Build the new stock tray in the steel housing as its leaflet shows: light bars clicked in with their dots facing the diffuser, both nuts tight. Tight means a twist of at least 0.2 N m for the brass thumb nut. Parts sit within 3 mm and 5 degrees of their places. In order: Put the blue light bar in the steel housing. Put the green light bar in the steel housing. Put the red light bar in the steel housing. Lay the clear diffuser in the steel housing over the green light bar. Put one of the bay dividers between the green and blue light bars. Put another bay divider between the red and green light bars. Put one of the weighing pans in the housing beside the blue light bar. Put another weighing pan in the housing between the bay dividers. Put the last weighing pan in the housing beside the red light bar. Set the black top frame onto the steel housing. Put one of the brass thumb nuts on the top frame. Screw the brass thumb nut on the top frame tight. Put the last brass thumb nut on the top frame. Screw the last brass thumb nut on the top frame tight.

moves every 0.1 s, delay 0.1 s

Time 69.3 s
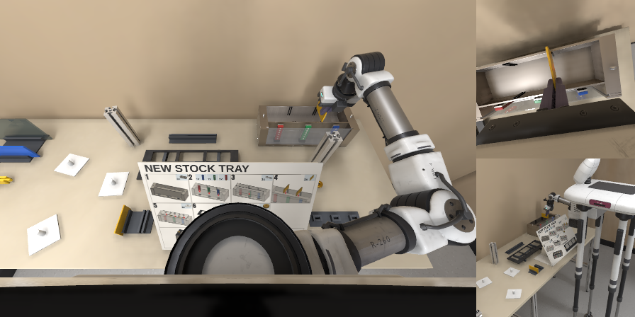C557 R581620380500595532600500498003e587583273 E500557

R499504500503500500500
R500505500
R500506500
R500505500
hold
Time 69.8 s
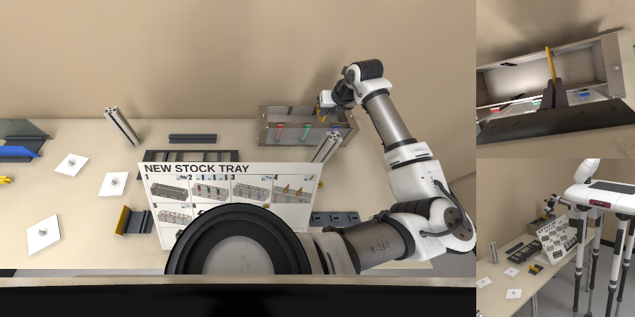C557 R581623379500593536600500498003e587585270 E500557

hold
R500500500
hold
R500504500
R500510500
R500514500
R500514500
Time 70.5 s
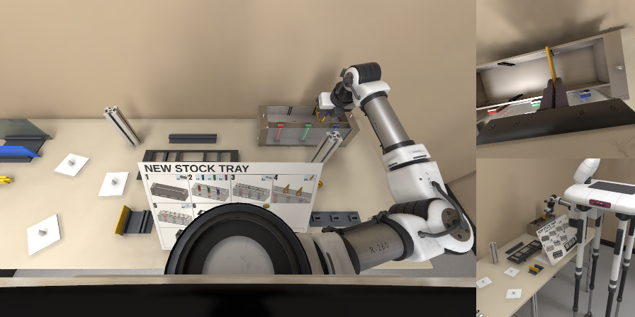C557 R581625379500593536600500498003e587586270 E500557

R500512500
R500510500
R500507500
hold
hold
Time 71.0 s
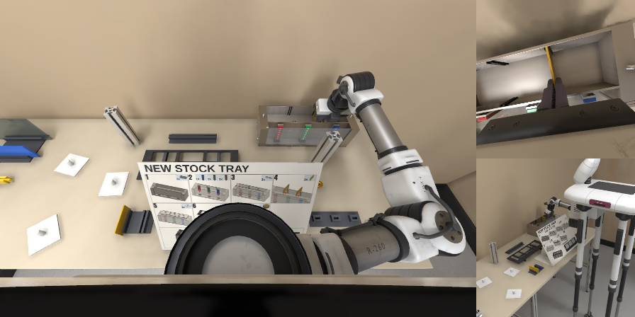C557 R581631379500593536600500499003e587589270 E500557

hold
R500500500500500500515
hold
hold
hold
hold
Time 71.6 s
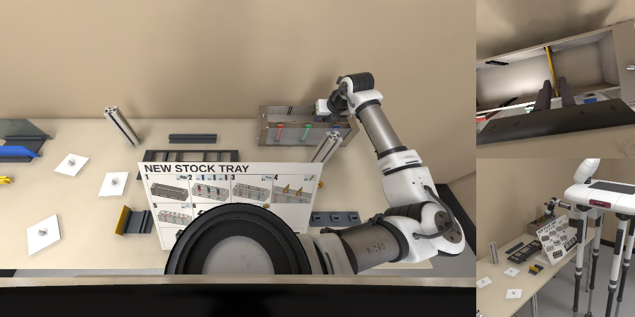C557 R581631379500593536600500499018e587589270 E500557

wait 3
R499485494
R497470488
R486464483
R471471481
R456480481
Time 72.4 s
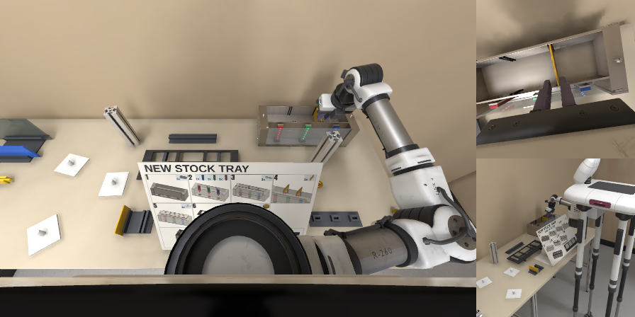C557 R579622375500593536600500498018e588585267 E500557

R449487481e501500497
R445491481e500500502
R444492482500500500505
R443491483
R443491483
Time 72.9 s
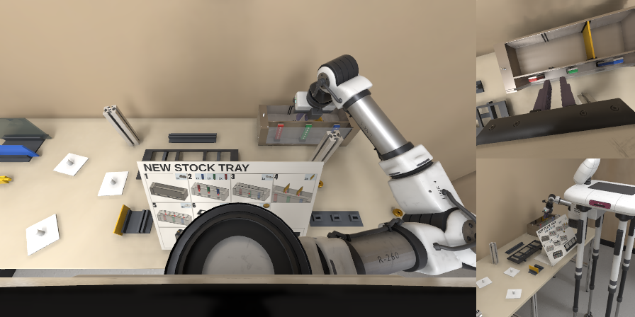C557 R556614366501593537600500498018e589582265 E500557

R444491483
R445491483
R445491482
R445491482499499501500
R446490482
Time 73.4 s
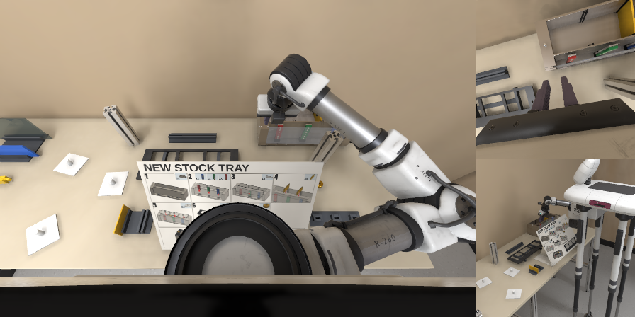C557 R525609357501593537600500498023e587577275 E500557

R446491483500499500503
R445491482e481487543
R445492482
R444492482
R444491482500500501497
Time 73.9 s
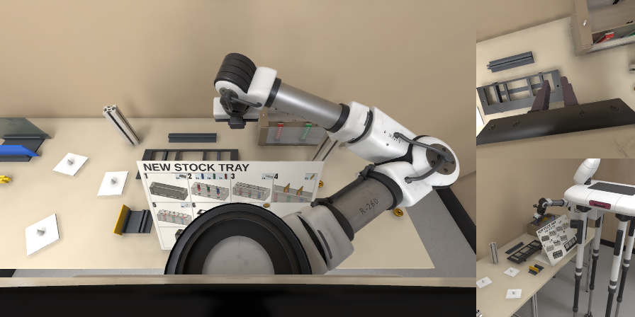C557 R497603347501593537600500499025e579569296 E500557

R444491482e461461542
R445491482e457457538
R446491482
R445491482
R445490483
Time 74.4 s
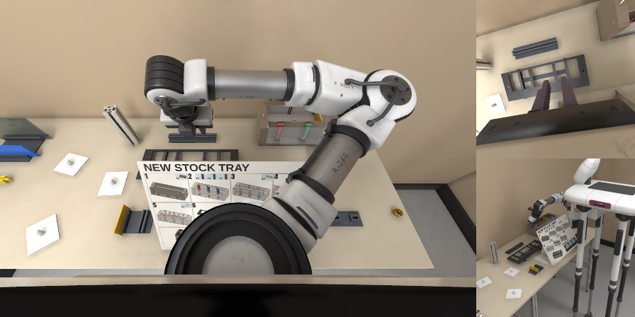C557 R469599338500593537600500499022e558552317 E500557

R444490482
R444490481
R445491481499499500505
R446494479e437488515
R447497476e437491511
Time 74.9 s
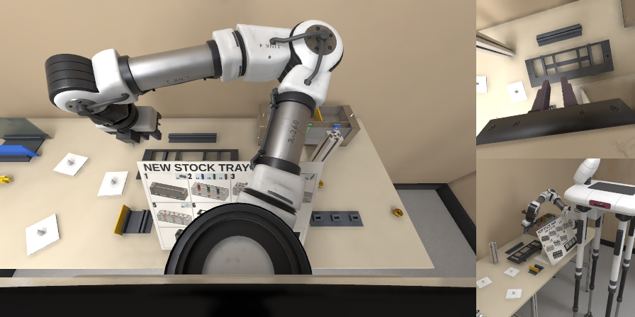C557 R440594329500593536600500499022e527541331 E500557

R450504471e438494507
R455511467e441496503
R463519463e446501501
R470525460
R480532458
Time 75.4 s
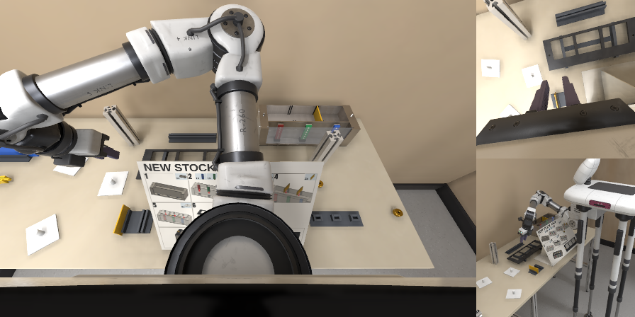C557 R416598314500593536600500500027e496538335 E500557

R487537457500500501503
R493540457
R497540459
R500541463
R501540470500499500503
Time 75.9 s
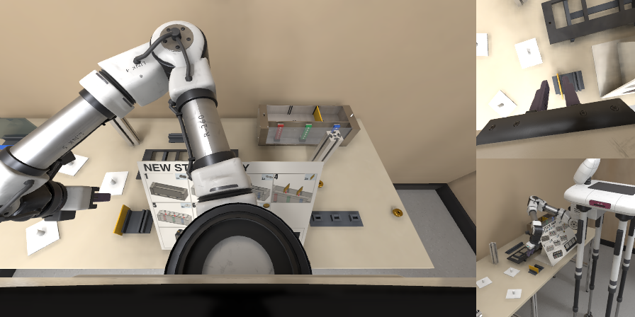C557 R410614294500593537600500499027e474543333 E500557

R501534482500499500503
R501526493500500500503
R500515499499500500496
R500505500
hold
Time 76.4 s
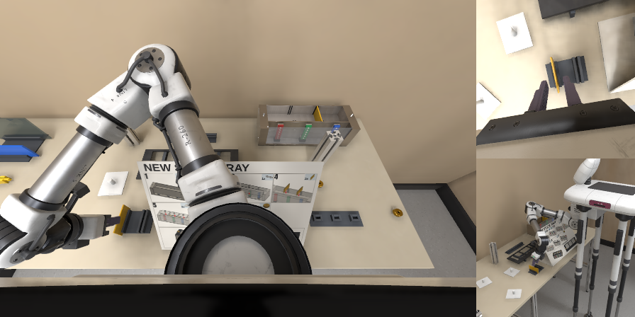C557 R410632284500593537600500500030e464551331 E500557

R500499500500500500506
hold
R500500500
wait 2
R499510503500501501500
R499520505500501502500
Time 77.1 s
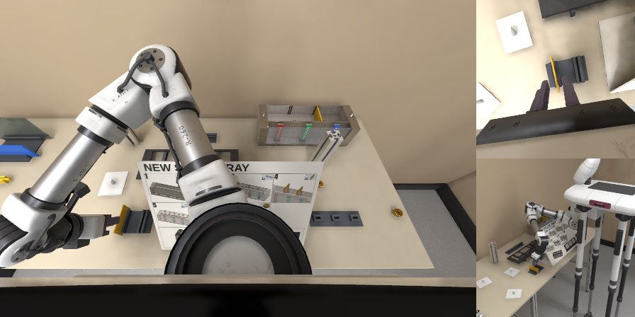C557 R410632284500593536600500500026e464551331 E500557

R499524507
R500522507
R500517507
R500513505
hold
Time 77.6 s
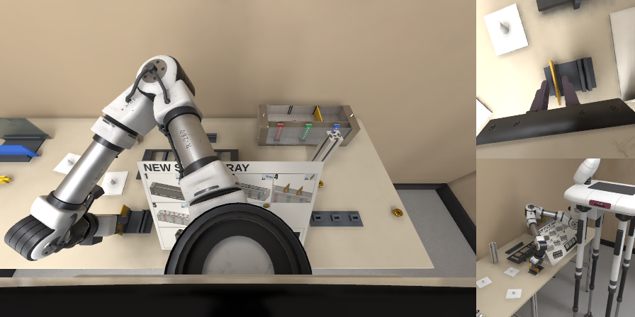C557 R410642287499593536600502499026e464556332 E500557

R500503501
hold
R500500500500500500474
hold
hold
hold
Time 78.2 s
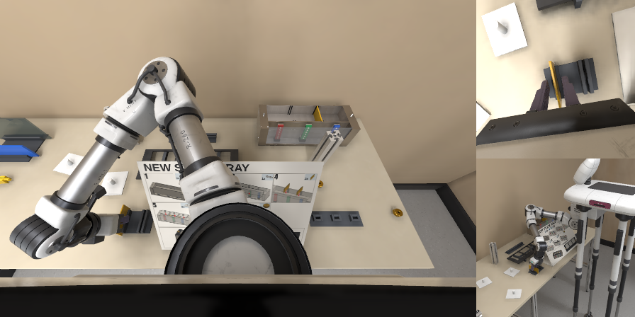C557 R410643288499593536600502499026e464557333 E500557

hold
hold
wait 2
R500496500
R500488499
R500481499
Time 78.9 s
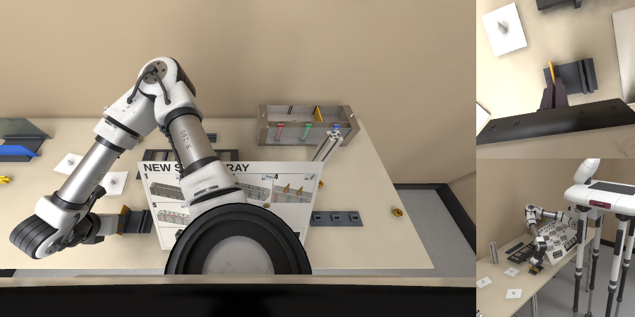C557 R410643288499593536600502499003e464557333 E500557

R500478500
R500480500
R500482500
R500487500
hold
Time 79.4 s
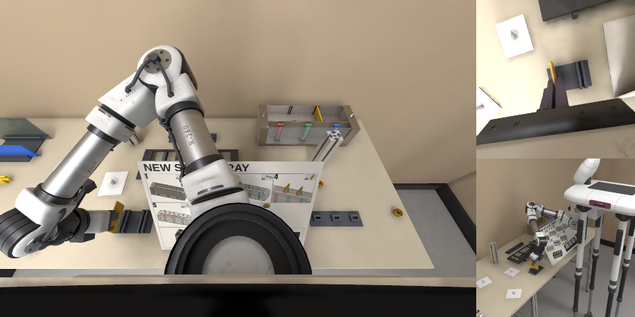C557 R410633287498593536600502499003e467552332 E500557

hold
hold
R500490515
R500480530
R501472543
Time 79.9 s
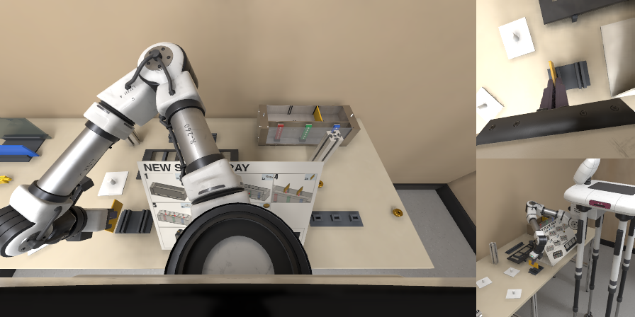C557 R410631289499593536600502499003e469550333 E500557

R503471547499500500500
R508471549
R514472549e547492505
R522475548499500500500
R529479546
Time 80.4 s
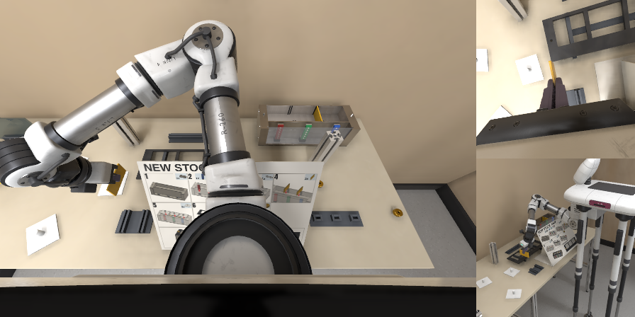C557 R412618310499594535600502499003e491543336 E500557

R537484542499501500500
R542487538
R548491533499500499500
R552495529
R553498526
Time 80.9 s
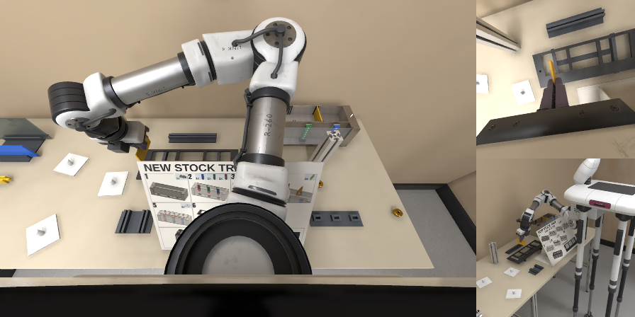C557 R429608332498594533600502499003e520542334 E500557

R553499524499501500500
R553499523
R554500523
R554500523499500499500
R553500523e544513469
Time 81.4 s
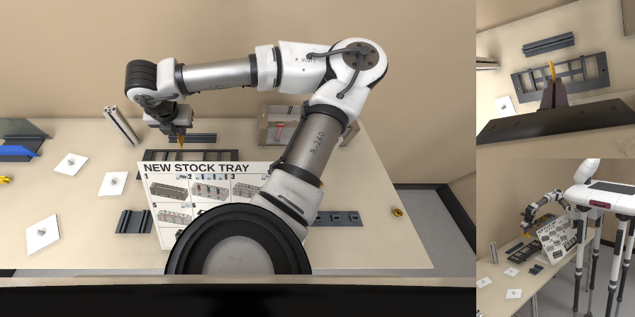C557 R457607344499595532600502498003e550545322 E500557

R553500523
R554501523
R555501523499500500500
R555500523
R555500523499500500500
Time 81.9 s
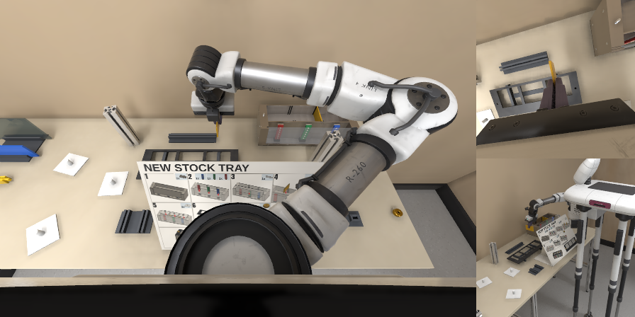C557 R487608357499595530600501499003e570552305 E500557

R555500523499501499500
R555501523
R554501523
R554500523499500500500
R554500523
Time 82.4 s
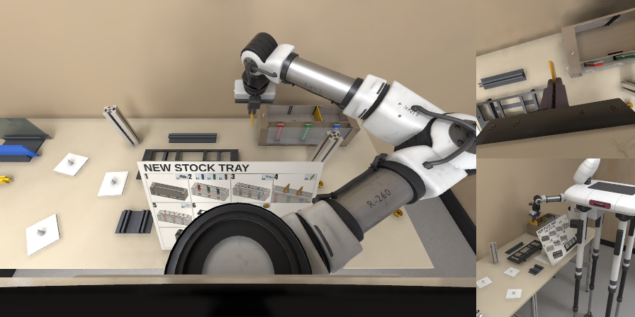C557 R515608369500596528600501498003e580556291 E500557

R554500524
R554500524500500499500
R554500523499500499500
R551502520
R539510516
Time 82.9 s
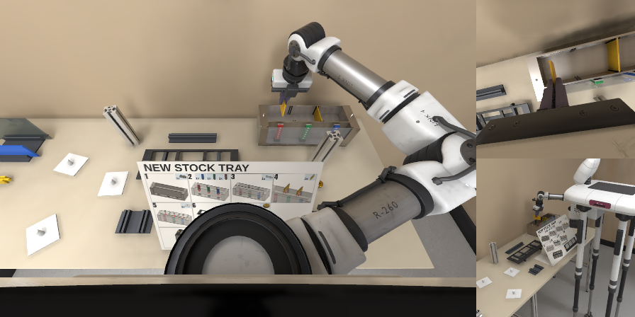C557 R543608381500596526600501498003e583559286 E500557

R525518511
R512519506
R504514502e501510500
R500508500e500507502
R499505500
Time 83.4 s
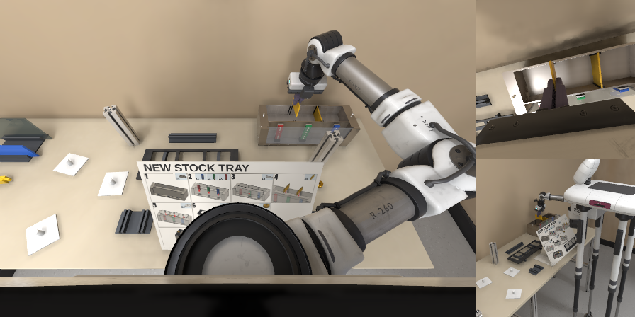C557 R555615386500596526600500498003e583564286 E500557

hold
hold
hold
R499500499
R498501499
R498502499
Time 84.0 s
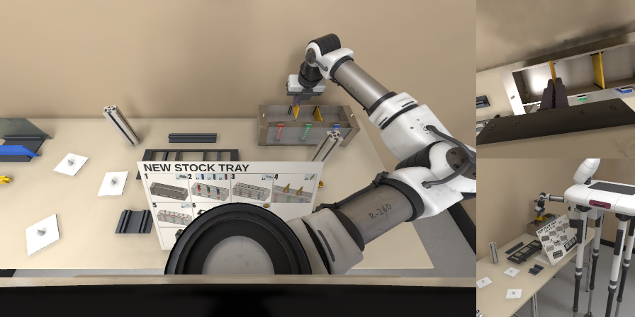C557 R555616386500596526600500498003e583565286 E500557

R498504500
R499505500
R500505500
R501504501
R500504501500500500500
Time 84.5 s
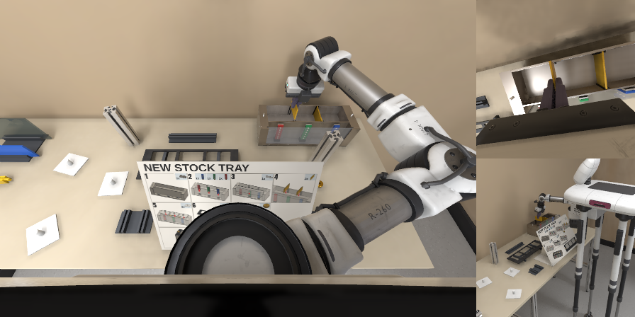C557 R554617386500596527600500498003e583566286 E500557

R499504501501500500500
R499503500503500500500
R499503500504500500500
R500503499504500501500
R500502499504499501500
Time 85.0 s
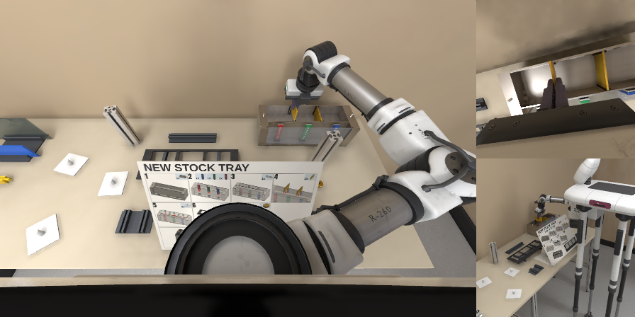C557 R554619386501595530600500498003e584567284 E500557

R499504499504500500500
R500500500499500500500
R500498501
hold
hold
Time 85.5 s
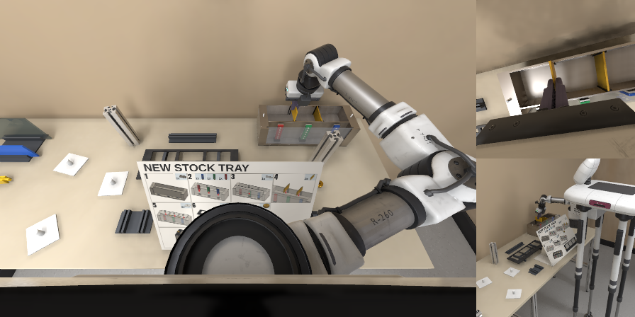C557 R554619386500595531600500498003e585567283 E500557

hold
hold
R500496500
R500493500
R500491500499500500500
R500493500498500500500
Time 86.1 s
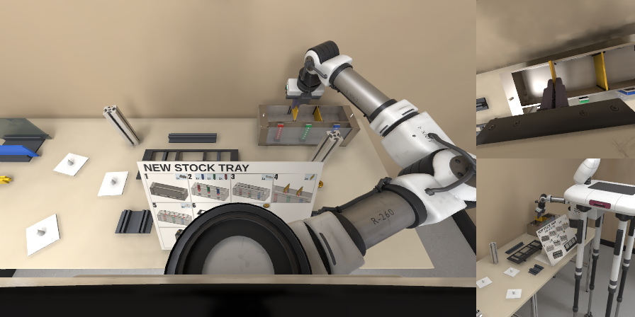C557 R554617386500595532600500498003e585567283 E500557

R499496500497500500500
R498498500496500500500
R499499500496500500500
hold
hold
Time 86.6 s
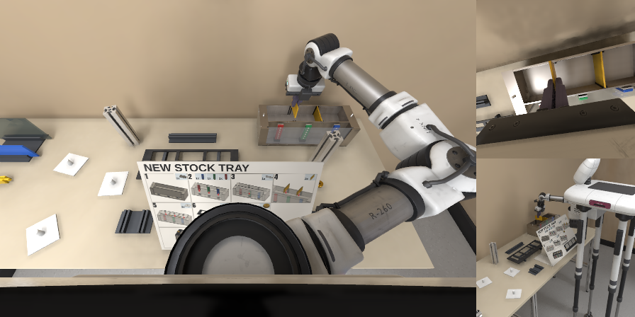C557 R554616386500596526600500498003e583564286 E500557

hold
R500501500
R501502500
R501503501
R501504501
R500505500
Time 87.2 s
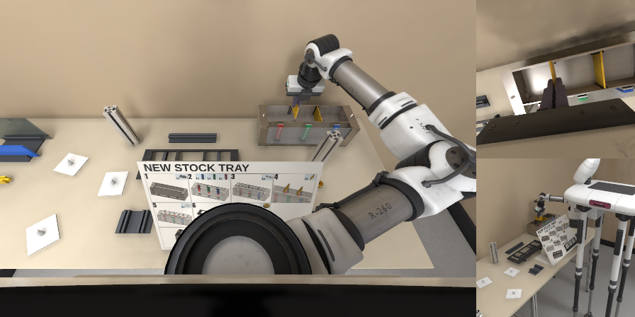C557 R554617386500597526600500498003e583565286 E500557

R500506500
R500505500501500500500
R500503501
R500502501502500501500
R500502501503500500500
